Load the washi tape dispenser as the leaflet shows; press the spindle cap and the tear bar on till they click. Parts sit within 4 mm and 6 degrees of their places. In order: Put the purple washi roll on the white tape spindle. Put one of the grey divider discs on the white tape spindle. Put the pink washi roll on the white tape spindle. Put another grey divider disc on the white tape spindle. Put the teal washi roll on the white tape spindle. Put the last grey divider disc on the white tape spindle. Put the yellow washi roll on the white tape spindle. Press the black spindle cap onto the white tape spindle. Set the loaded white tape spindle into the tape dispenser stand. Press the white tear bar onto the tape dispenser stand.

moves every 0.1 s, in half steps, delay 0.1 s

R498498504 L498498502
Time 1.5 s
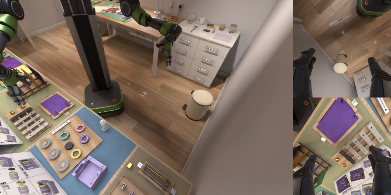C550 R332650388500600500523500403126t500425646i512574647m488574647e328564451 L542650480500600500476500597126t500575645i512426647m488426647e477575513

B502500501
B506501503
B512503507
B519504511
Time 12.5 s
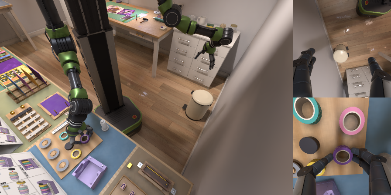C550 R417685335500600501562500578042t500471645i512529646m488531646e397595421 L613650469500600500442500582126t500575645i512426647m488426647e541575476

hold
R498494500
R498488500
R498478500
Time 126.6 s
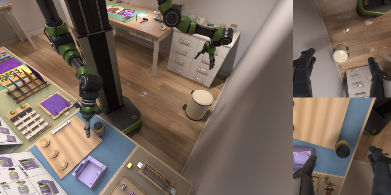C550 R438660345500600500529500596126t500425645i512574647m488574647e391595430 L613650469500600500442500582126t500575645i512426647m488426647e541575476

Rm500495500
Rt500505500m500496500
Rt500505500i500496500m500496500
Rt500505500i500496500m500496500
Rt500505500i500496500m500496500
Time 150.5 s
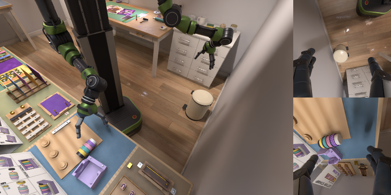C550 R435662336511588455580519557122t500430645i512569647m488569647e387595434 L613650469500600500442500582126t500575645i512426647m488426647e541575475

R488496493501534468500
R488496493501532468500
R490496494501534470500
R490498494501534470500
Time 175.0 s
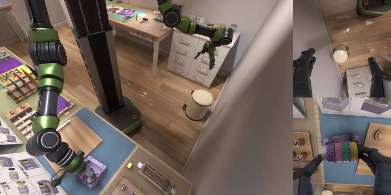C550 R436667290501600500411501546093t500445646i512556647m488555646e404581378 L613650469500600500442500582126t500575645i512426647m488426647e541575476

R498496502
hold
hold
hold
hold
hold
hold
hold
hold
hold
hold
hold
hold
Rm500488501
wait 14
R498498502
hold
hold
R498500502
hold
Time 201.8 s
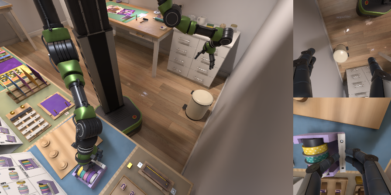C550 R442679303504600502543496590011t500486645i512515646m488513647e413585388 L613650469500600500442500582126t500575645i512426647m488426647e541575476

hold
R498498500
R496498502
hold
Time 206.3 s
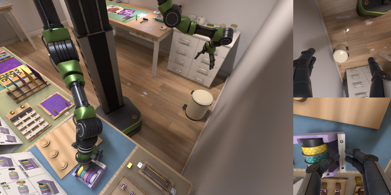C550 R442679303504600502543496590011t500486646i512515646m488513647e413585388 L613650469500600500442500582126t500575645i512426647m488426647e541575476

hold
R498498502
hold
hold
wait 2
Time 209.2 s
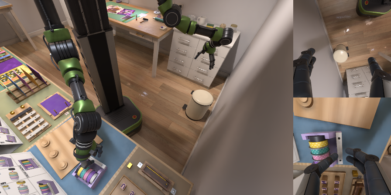C550 R443670304504600502543496590018t500482646i512516646m488517647e411587393 L613650469500600500442500582126t500575645i512426647m488426647e541575476

hold
hold
R498498500
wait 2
Ri500501500
R498494504t500492499i500509500m500509499
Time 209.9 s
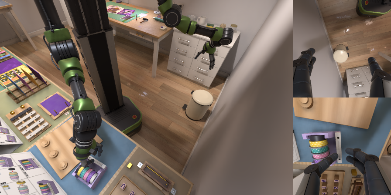C550 R443669305504600502543496590018t500482646i512516646m488517647e411588394 L613650469500600500442500582126t500575645i512426647m488426647e541575476

R500490508t500483499i500517500m500517499
R503482516t500476500i500524500m500524500
R505474524500502500500i500519500m500519500
R508464534
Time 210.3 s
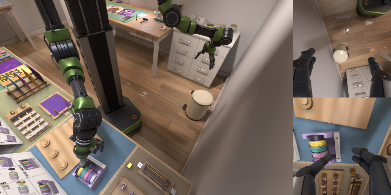C550 R444667306504600502543496590055t500463646i512535647m488535647e410588395 L613650469500600500442500582126t500575645i512426647m488426647e541575476

R512458541498502502500
R514456545
R516454547498502504500
R518454549
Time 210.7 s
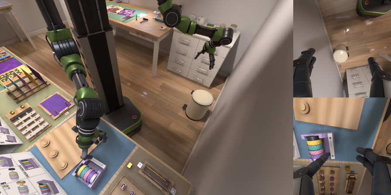C550 R446659313503600501544498590069t500456646i512542646m488543646e409591402 L613650469500600500442500582126t500575645i512426647m488426647e541575476

R520454551
R520456551500502502500
R520458549
R518464541500500502500
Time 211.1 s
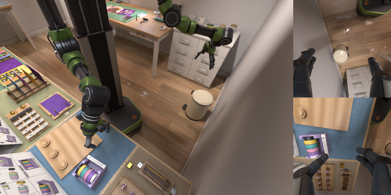C550 R450651322501600500545500589069t500456646i512543646m488543646e407592408 L613650469500600500442500582126t500575645i512426647m488426647e541575476

R514472535500500502500
R509480526
R505486516
hold
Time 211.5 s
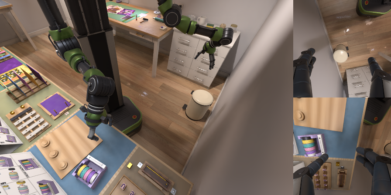C550 R453647328500600499545501589069t500456646i512543646m488543646e406593411 L613650469500600500442500582126t500575645i512426647m488426647e541575476

R500498504
hold
hold
hold
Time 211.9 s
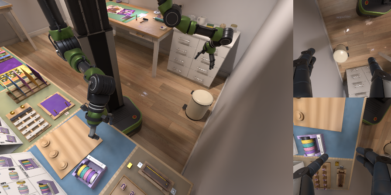C550 R453646328500600500545500589069t500456646i512543646m488543646e406593412 L613650469500600500442500582126t500575645i512426647m488426647e541575476

hold
hold
hold
hold
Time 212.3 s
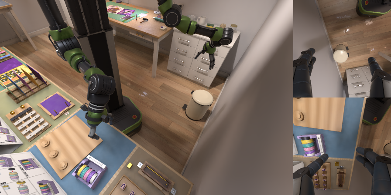C550 R453646328500600500545500589069t500456646i512543646m488543646e406593412 L613650469500600500442500582126t500575645i512426647m488426647e541575476

done
